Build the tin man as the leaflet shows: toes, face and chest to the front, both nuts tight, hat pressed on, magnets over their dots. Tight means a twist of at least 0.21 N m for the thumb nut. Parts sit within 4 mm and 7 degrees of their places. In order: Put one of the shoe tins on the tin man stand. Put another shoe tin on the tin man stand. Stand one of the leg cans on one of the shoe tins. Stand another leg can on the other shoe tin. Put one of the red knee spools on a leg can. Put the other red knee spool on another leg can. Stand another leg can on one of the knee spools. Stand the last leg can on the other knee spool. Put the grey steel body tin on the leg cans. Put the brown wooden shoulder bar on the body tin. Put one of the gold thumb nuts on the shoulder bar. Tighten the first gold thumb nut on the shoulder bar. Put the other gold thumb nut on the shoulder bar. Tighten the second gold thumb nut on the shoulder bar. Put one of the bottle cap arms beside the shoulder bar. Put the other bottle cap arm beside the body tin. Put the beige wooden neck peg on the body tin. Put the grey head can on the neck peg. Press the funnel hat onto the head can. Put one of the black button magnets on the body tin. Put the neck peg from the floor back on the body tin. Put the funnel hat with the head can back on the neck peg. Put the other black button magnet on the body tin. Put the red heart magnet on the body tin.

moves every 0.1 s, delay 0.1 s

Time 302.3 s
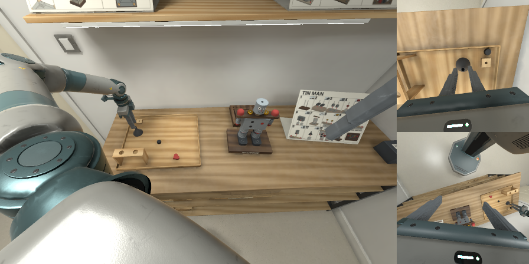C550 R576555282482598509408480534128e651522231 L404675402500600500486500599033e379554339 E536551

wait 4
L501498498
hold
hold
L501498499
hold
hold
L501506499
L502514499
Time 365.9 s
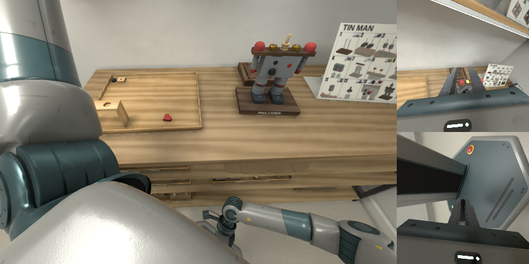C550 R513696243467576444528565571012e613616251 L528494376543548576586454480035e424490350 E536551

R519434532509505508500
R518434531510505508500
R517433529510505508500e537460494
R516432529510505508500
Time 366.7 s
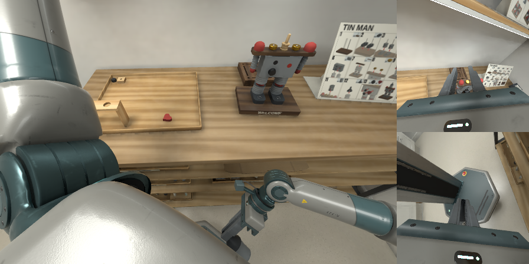C550 R525653263448579466527552581012e636592246 L528494376543548576586454480035e424490350 E536551

R515430527512506509500e526462483
R515429528512506509500
R515429527512506509500
R515428527511506509500
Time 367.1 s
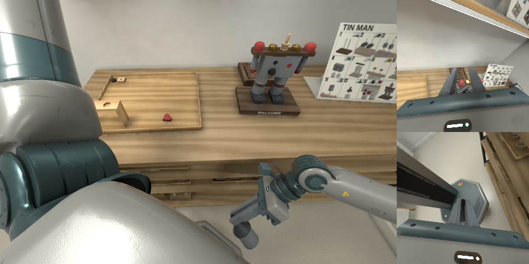C550 R529630272439577480528544586012e644579241 L528494376543548576586454480035e424490350 E536551

R515428527511506509500
R515428527512506509500e516469482
R513428529512506510500e514472483
R512428531513506510500e512474485
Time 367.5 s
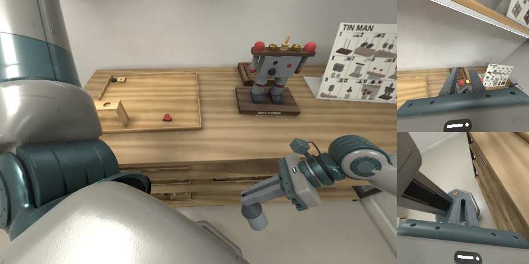C550 R534607281431572495530535589012e650569235 L528494376543548576586454480035e424490350 E536551

R508429535513506510500e508478492
R504432539514507511500e504483497
R497436545515507511500
R490441552516508512500
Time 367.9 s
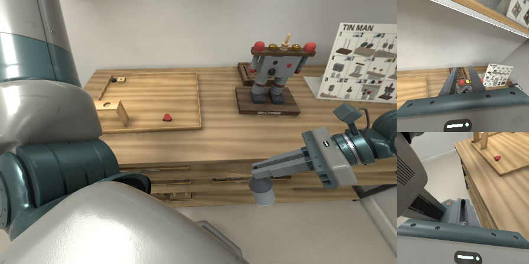C550 R537585293424564510533525591012e652562234 L528494376543548576586454480035e424490350 E536551

R481450558516508512500
R473460562516508512500
R466472563515508511500
R461483563514508511500
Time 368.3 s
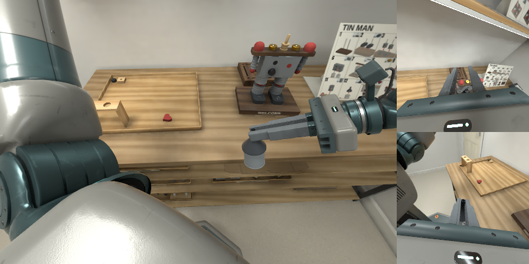C550 R531570311418551526538514592012e647563244 L528494376543548576586454480035e424490350 E536551

R457494562513507509500e471517544
R454503560511506508500e466522545
R452510558510505507500e462523545
R450514557509505506500e459524544
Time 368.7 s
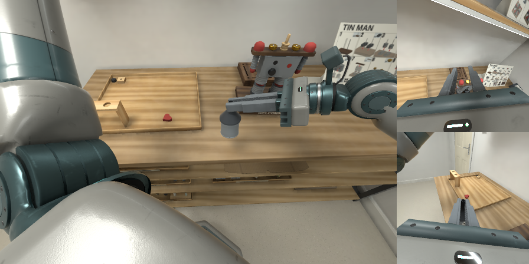C550 R517567331416538537543506590012e637569258 L528494376543548576586454480035e424490350 E536551

R450517555508505506500
R450518554507504505500
R450519553506504504500
R450519552504503503500
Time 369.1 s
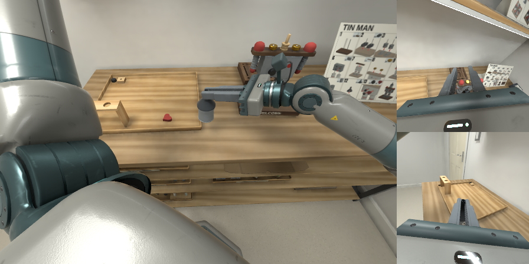C551 R502572350415529544546501589012e622576271 L528494376543548576586454480035e424490350 E536551

R450519551
R453518549
R459516541
R468513531
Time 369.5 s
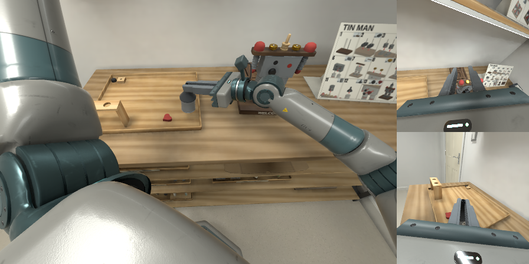C551 R486578366415526546547500588012e605580283 L528494375543548576586454480035e425490350 E536551

R478509520
R485506513e482500509
Re489499506
hold
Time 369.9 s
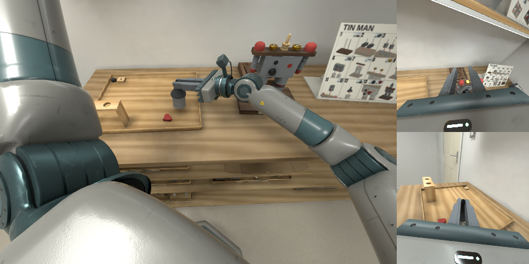C551 R479581373415526546548500588012e598580286 L528494375543548576586454480035e425490350 E536551

hold
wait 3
R500499498501500500500
R499498497
hold
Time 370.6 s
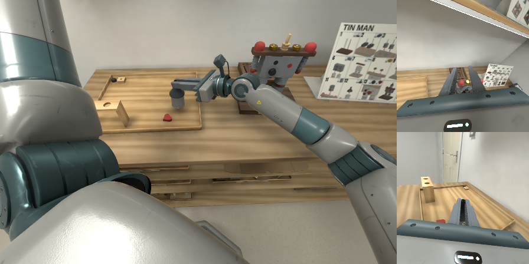C551 R478581374416526547548500588012e597580286 L528494375543548576586454480035e425490350 E536551

hold
R500498498
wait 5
R500505498
R500511498
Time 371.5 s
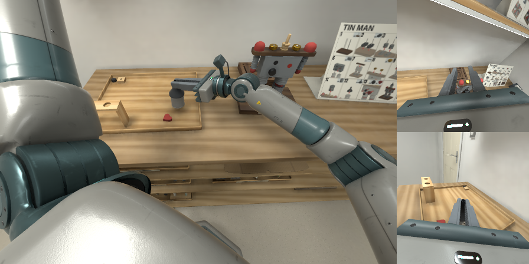C551 R478581374415526547548499588012e598580286 L528494375543548576586454480035e425490350 E536551

R500514498
R500513499
R500510499
R500508499
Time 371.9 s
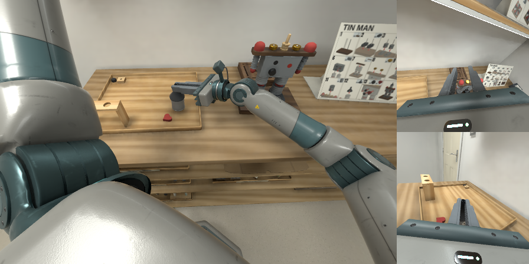C551 R478586374415526547548500588012e597584285 L528494375543548576586454480035e425490350 E536551

hold
hold
hold
hold
R500499498500500500520
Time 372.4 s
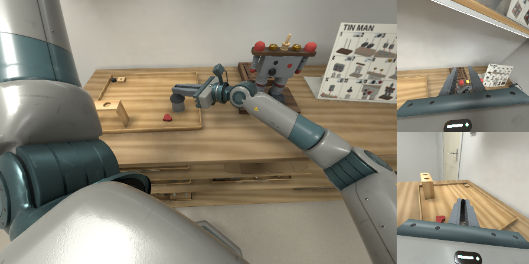C551 R478588374415526547548499588012e597584285 L528494375543548576586454480035e425490350 E536551

hold
hold
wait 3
R509496494
R519493488 L500500498500500500503
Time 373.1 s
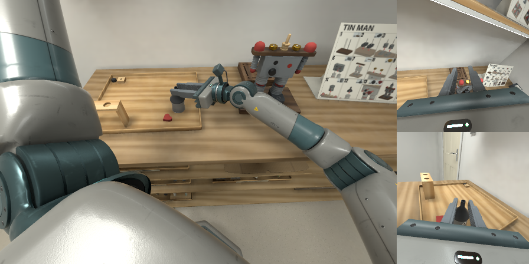C551 R478588374415526546548500588032e597584285 L528494375543548576586454480035e425490350 E536551

R529490482 L498510499499503503500
R535489477 L496523501498507507495
R540489472 L491543504495513513500
R543489468499500499500 L486558506494517518500e475534510
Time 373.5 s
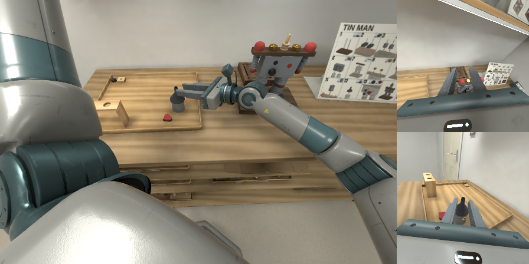C550 R487585369416526547548499587032e607584280 L527498376544551574587457477033e422494352 E536551

R549488461499501498500 L482569506492521522500e473537509
R553487456498502498500 L480572505492524525500
R557487451498502497500e555485456 L477573503491527528500
R558488450498502497500e554485451 L475573501490529530500
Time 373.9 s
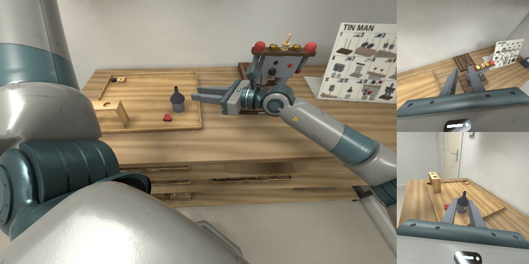C551 R503582357417529548550500587032e624581268 L522520378545568558588476460033e414505354 E536551

R558489450498502497500e552483448 L472570500489530532500
R558490450498503497500e547486445 L470566498488530533500
R558490450498503496500e545485442 L469560496487530533500
R558490450497503496500e541483440 L468556494487530533500
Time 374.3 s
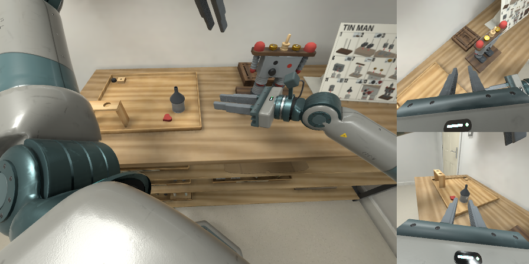C551 R522578342420532550553500585032e640576251 L513543379533587536575499434033e411513356 E536551

R558489450497503496500 L467552493486531533500
R558489450497503496500 L464549492486531533500
R558488450498502496500 L461547491485531532500
R558489450498502497500 L457545490485530532500e519507510
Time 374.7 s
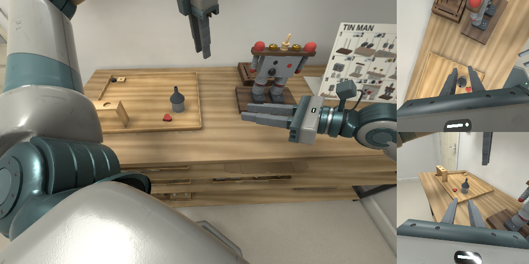C550 R540575326424537553557500582032e652570230 L502560378507599514546509412033e416516360 E536551

R556489452498502497500 L453545489486529530500e514501506
R554489454498502497500 L450543488487526528500e508494501
R546490460 L454537489491521522500e501495499
R536491468498501498500 L461528492494514515500e498501499
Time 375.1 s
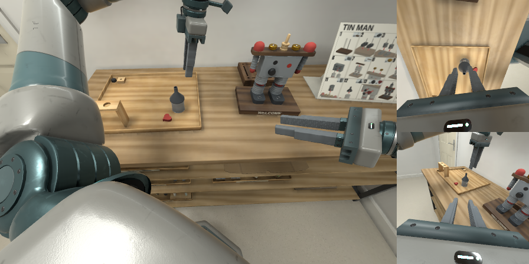C550 R558572312427541554559499581032e658566207 L487575375477597501514504401033e419516361 E536551

R525494477 L473517496496509509500e496502499
R516496485 L481509500498505505500e498501499
Le500498499
R504499496
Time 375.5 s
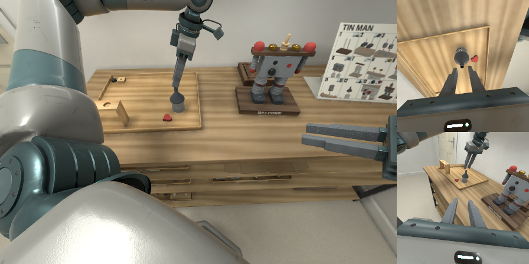C550 R567570305428543554560500580032e659564198 L479581374466594499503500400033e417516360 E536551

R501499498
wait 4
L499498500
R499500500
hold
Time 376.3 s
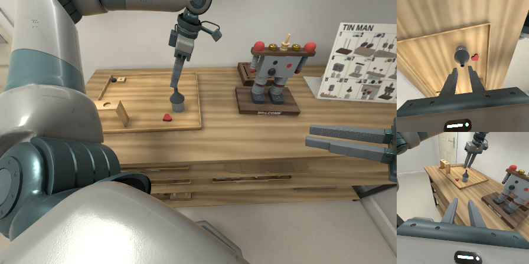C550 R567570304427543554560500580032e659564197 L478581374466594500502501400033e416516360 E536551

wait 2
R500499499
hold
L500501499
L500507499500501500500
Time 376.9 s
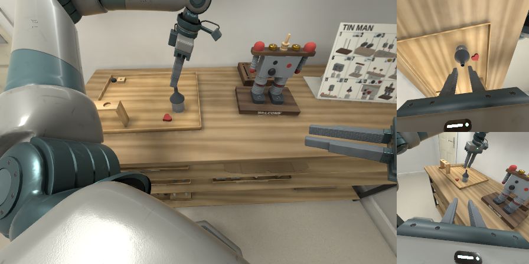C550 R567570304427543554560500580032e659565197 L478581374466594500503501400033e416516360 E536551

L500515499500502501500
L499520498
L499521498500502501500
L499517498500502500500
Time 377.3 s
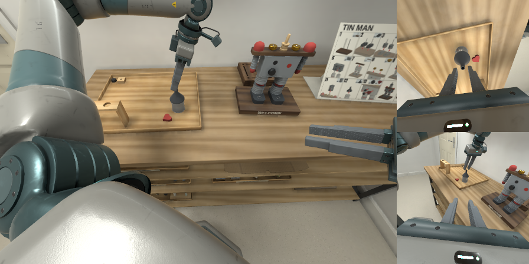C550 R567570304427543554560500580032e659565197 L478587374465594500501500400033e417518361 E536551

L499512499
L499507499
hold
hold
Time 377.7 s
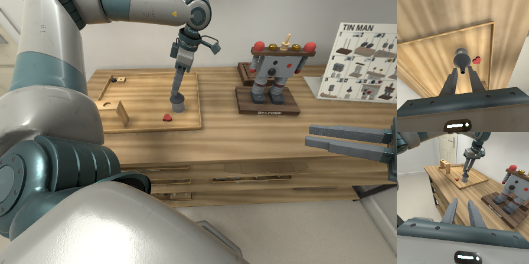C550 R567570304427543554560500580032e659565197 L478590374465594501499500400033e417520361 E536551

hold
L500499499500500500474
hold
hold
hold
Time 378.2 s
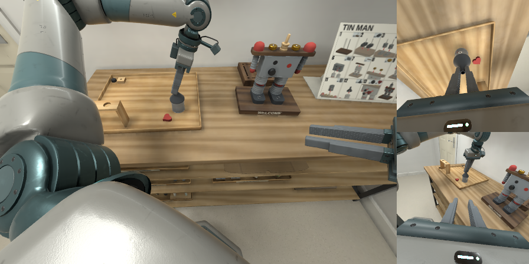C550 R567570304427543554560500580032e659565197 L478590374465594500499500400013e417520361 E536551

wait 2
L504492506
L509484512500502500500
L518470520500511500500e520482502
L526460524500522500500e526475501
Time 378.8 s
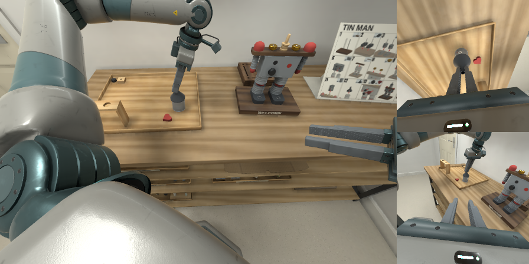C550 R567570304427543554560500580032e659565197 L479588376465594501498500400013e419518362 E536551

L532454523501533500500e529466498
L535454520501539500500e527466496
L536455517501542500500e524471496
L536457515500543500500e520477496
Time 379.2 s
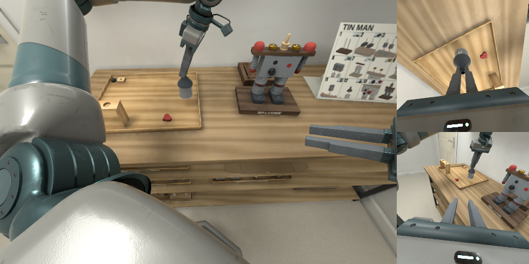C550 R567570304427543554560500580032e659564197 L489574384468594512464500407013e427508361 E536551

L536457515500544500500e518482497
L537457514500544500500e516484497
L539455514501544500500e516484496
L543453513501544500500e518484496
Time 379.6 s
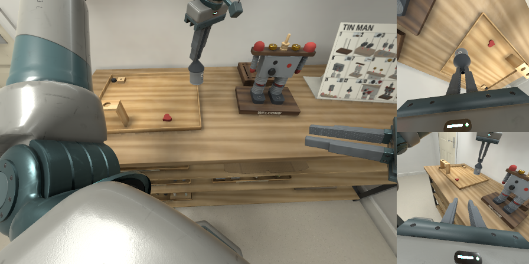C550 R567570304427543554560500580032e659565197 L501560389477594526425500434013e433502360 E536551

L546452513501544500500e521485497
L550451513501544500500e524485497
L552451512501543500500
L554452511501541500500
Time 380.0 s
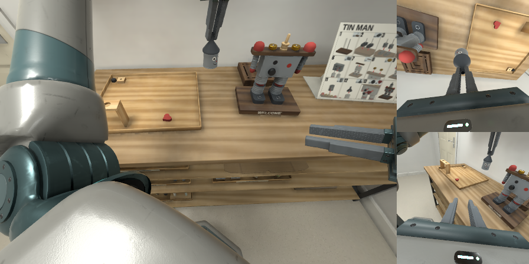C550 R567570304427543554560500580032e659564197 L517545393492594533403500477013e440497359 E536551

L556454509501538500500
L558456507501535500500
L560459505501532499500
L562461503501528499500
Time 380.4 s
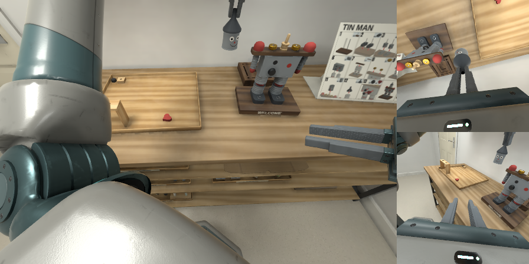C550 R567570304428543554560500580032e659564197 L535531396506594534402500519013e453492357 E536551

L563465502501524499500
L565467500501520500500
L567471498501516500500
L567476496501512500500
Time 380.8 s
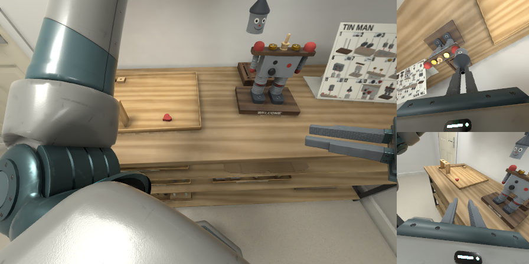C550 R567570304428543554560500580032e659564197 L555519397515594531410500545013e473489354 E536551

L566482497501508499500
L562489500501505499500
L550497505
L537503509
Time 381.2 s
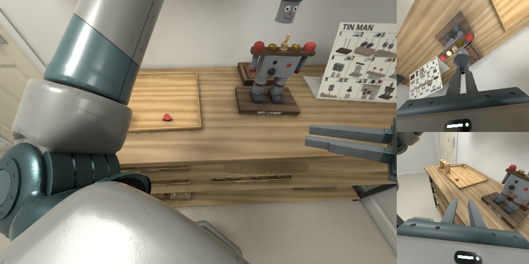C550 R567570304427543554560500580032e658564198 L576514397518594528415500553013e497488345 E536551

L522506510
L512506509
hold
hold
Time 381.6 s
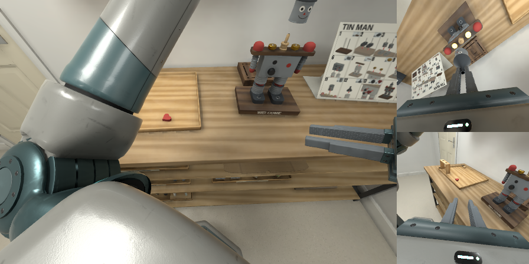C550 R567570304427543554560500580032e658564197 L585516400518594529415500553013e507491341 E536551

hold
hold
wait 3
L496500500
hold
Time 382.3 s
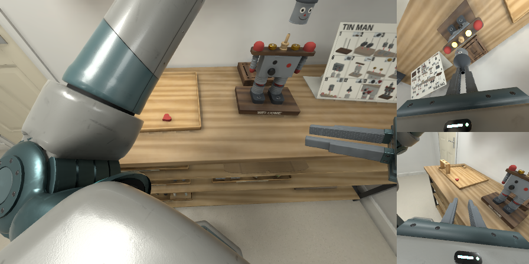C550 R567570304427543554560500580032e658564197 L585516400518594529415500553013e507491341 E536551

hold
L497499499
hold
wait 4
L492502492
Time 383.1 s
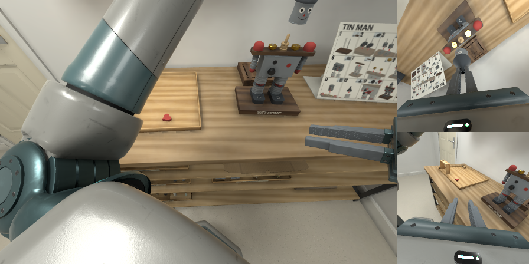C550 R567570304427543554560500580032e658564197 L585516400518594529415500553013e506491341 E536551

L486505485
L479508479e457495521
L477510477
L482513481
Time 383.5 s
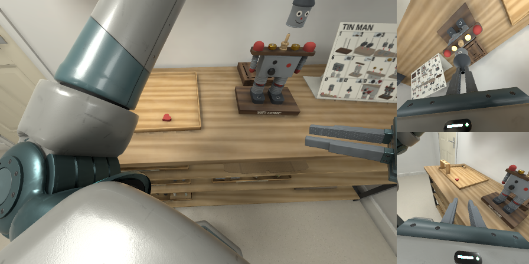C550 R567570304427543554560500580032e658564197 L580519395519593530415500553013e494489347 E536551

L489514487
L495514494
L497511498
L498507499
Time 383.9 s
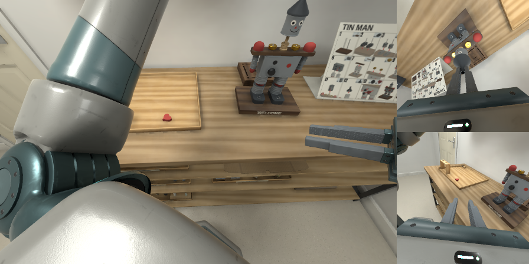C550 R567570304427543554560500580032e658564197 L578523392519594530415500553013e489490350 E536551

hold
hold
hold
L498506500
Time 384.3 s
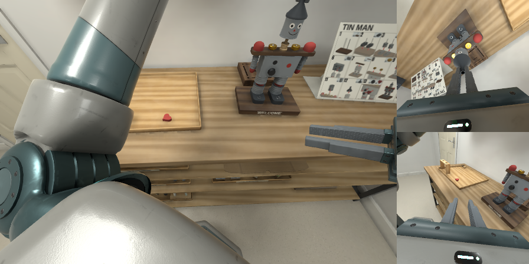C550 R567570304427543554560500580032e658564197 L578524392519594529415500553013e488491351 E536551

L498512500
L498515500
L499513500
L499508499
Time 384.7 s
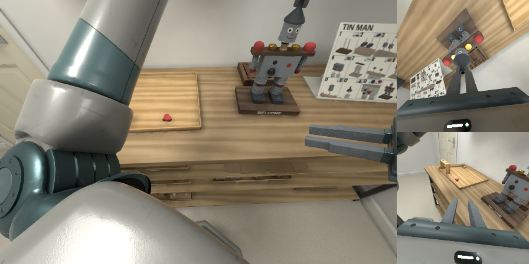C550 R567570304427543554560500580032e658564197 L578528392519594530415500553013e487493352 E536551

hold
hold
hold
hold
L498499500500500500515
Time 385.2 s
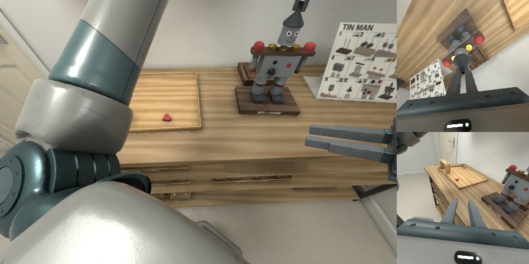C550 R567570304427543554560500580032e658564197 L578529392519594529415500553013e487493353 E536551

L498499500500500500512
hold
hold
L499500499
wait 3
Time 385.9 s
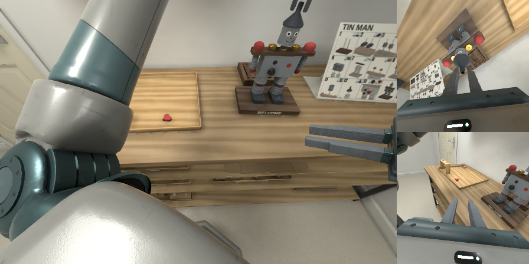C550 R567570304427543554560500580032e658564197 L578530392518594529415500553025e487493353 E536551

R505505494499501499500 L493497491
R514513488498502497500 L488496483
R526524479495504494500 L482494476
R535532471492506491500 L478495475500500500512
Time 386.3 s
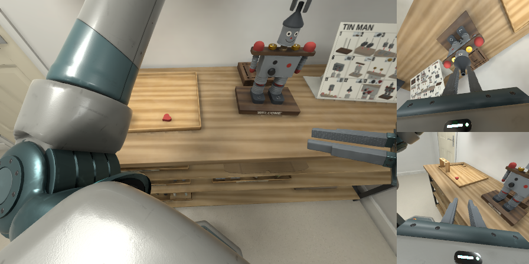C550 R571574301430545554561500579032e658564192 L575529388519594530415500553025e483492353 E536551

R542539466490508488500 L472499483
R546543465488508487500e497485453 L464503496
R547543465488508487500e495486456 L452508509499499500500
R544540466489508488500 L441512519498498499500
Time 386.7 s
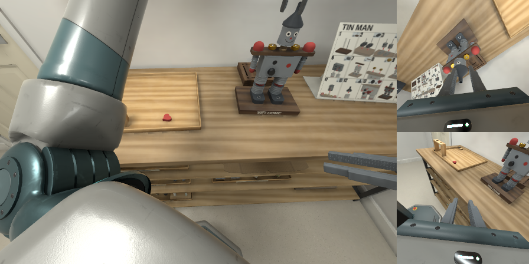C550 R585587291441560554568500574032e657560177 L565529385518594530415500553037e472492356 E536551

R536532471491506490500 L433515525498497499500e440515515
R527525477493505492500 L430515526497496499500e438517512
R518517484 L429515526497495499500e439517509
R512511490497502497500 L430516525497493499500
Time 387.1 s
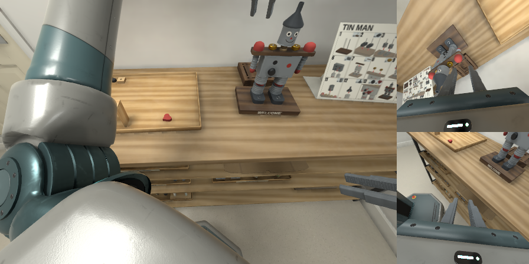C550 R596597283450569552572500569032e656558167 L544534393519594529413502550037e452497360 E536551

R507505494 L430516525496492498500
L431517524496491498500
L430518524495490498500
L431518522495489498500
